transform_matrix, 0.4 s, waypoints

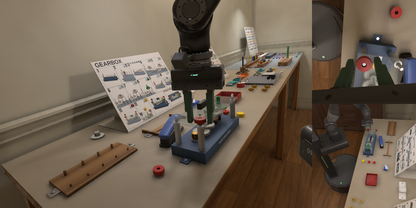R 402 -103 115, 0 0 -100, 95 -33 0, 36. Base. Camera 437 336 287, 14 -95 -28, -99 -11 -12
matrix: 0.325 0.946 -0.001 0.402 0.946 -0.325 0.001 -0.103 0.001 -0.002 -1.000 0.115; gripper: 0.036
base: 0.000 0.000 0.000

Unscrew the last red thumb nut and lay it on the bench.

matrix: 0.927 0.375 -0.003 0.402 0.375 -0.927 -0.004 -0.104 -0.005 0.003 -1.000 0.116; gripper: 0.016
